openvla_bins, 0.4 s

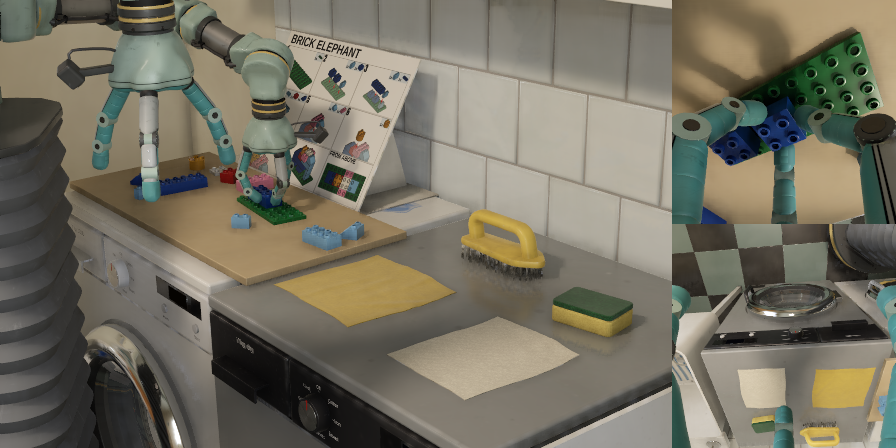R -193 -64 1228, 3 94 34, -4 -34 94, 142, tips 0 -82 147, 71 41 147, -71 41 147. L -116 -51 2002, 0 92 38, 47 34 -82, 27, tips 0 18 144, 21 -12 145, -20 -11 145. Base. Camera 664, -3 -94 -34

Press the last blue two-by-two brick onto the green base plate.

128 128 128 128 128 128 255 128 128 128 128 128 128 128 128 128 128 133 129 128 128 128 21 128 128 128 128 128 128 128 128 128 128 128 128
